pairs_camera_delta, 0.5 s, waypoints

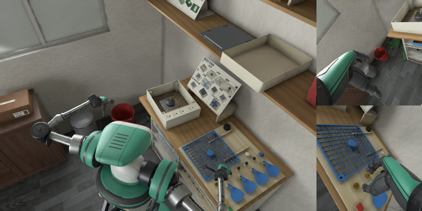R 387 443 1425, 1 67 74, 54 -63 56, 38, tips 15 20 124, 24 73 125, 7 73 126, -10 40 66, -21 39 60. L -369 24 1562, 1 67 75, -1 75 -67, 96, tips 15 12 123, 21 -106 124, 4 -106 125, -13 -107 122, -28 -104 102. Base. Camera 2271, -1 -67 -74

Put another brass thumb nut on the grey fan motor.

R: position x=+9 y=+84 z=+71 rotation rx=+0.6 ry=-1.8 rz=-2.1 grip=+1 thumb thumb_x=+0 thumb_y=+0 thumb_z=+0 index index_x=+0 index_y=+0 index_z=+0 middle middle_x=+0 middle_y=+0 middle_z=+0 ring ring_x=+0 ring_y=+0 ring_z=+0 little little_x=-1 little_y=+0 little_z=+0 | L: position x=+1 y=-1 z=+0 rotation rx=+0.0 ry=-0.1 rz=+0.0 | base forward=+0 left=+0 turn_left=+0.0
